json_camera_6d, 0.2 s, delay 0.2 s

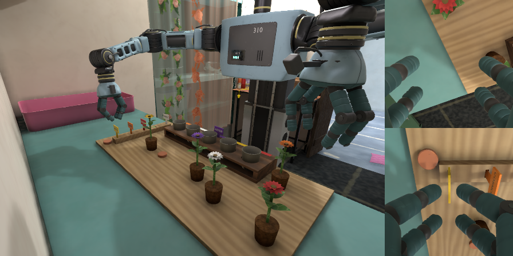R -313 -46 790, 9 96 26, 74 -24 63, 14, tips 19 -15 131, 19 15 131, -19 15 131, -19 -15 131. L 220 5 348, -1 93 36, -29 -34 89, 58, tips 19 37 131, 19 -37 131, -19 -37 131, -19 36 131. Base. Camera 368, 0 -93 -36
{"right": {"position": [-0.313, -0.046, 0.790], "rotation": [-0.667, -0.138, 0.732, 0.739, -0.243, 0.628], "gripper": 0.014, "thumb": [0.019, -0.015, 0.131], "index": [0.019, 0.015, 0.131], "middle": [-0.019, 0.015, 0.131], "ring": [-0.019, -0.015, 0.131]}, "left": {"position": [0.220, 0.005, 0.348], "rotation": [-0.956, 0.098, -0.277, -0.293, -0.343, 0.892], "gripper": 0.058, "thumb": [0.019, 0.037, 0.131], "index": [0.019, -0.037, 0.131], "middle": [-0.019, -0.037, 0.131], "ring": [-0.019, 0.036, 0.131]}, "base": [0.000, 0.000, 0.000]}

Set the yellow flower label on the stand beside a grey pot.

{"right": {"position": [-0.313, -0.010, 0.804], "rotation": [-0.667, -0.139, 0.732, 0.739, -0.243, 0.628], "gripper": 0.013, "thumb": [0.019, -0.015, 0.131], "index": [0.019, 0.014, 0.131], "middle": [-0.019, 0.014, 0.131], "ring": [-0.019, -0.016, 0.131]}, "left": {"position": [0.219, 0.005, 0.348], "rotation": [-0.956, 0.097, -0.277, -0.293, -0.344, 0.892], "gripper": 0.058, "thumb": [0.019, 0.037, 0.131], "index": [0.019, -0.037, 0.131], "middle": [-0.019, -0.037, 0.131], "ring": [-0.019, 0.037, 0.131]}, "base": [0.000, 0.000, 0.000]}
